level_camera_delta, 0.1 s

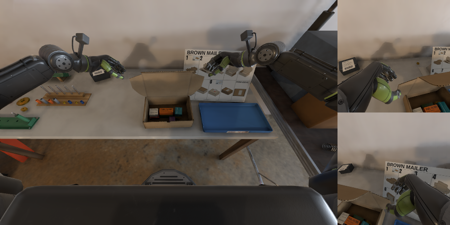R 198 338 484, -65 76 0, 1 0 100, 41, tips 15 19 124, 21 74 125, 4 75 126, -12 75 122, -27 77 109. L -220 336 458, 64 77 8, 12 0 -99, 33, tips 15 -23 124, 21 -70 126, 4 -70 125, -12 -70 122, -28 -72 109. Base. Head 0 55. Camera 1300, 0 82 57, 100 0 0

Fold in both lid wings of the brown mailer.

R493504498500508500499t500500500i500501500m500501500r500500500l500501500 L511507504500493500499t501500499r500500500l500500500 B500500500 E500500
